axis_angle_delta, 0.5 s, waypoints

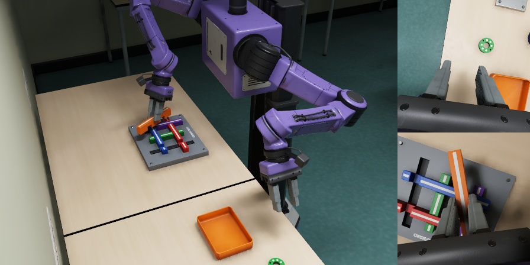R 379 20 90, 31 20 -93, 54 -84 0, 19. L 171 630 134, -3 42 -91, 100 7 0, 42. Base. Camera 633 1354 936, -25 -79 -57, -95 32 -3

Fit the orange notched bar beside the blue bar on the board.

right position: -2.9 10.1 -0.2; rotation: 0.01 -0.01 -1.00 26.2; gripper: 0.0
left position: 0.0 0.0 0.0
base: 0.0 0.0 0.0
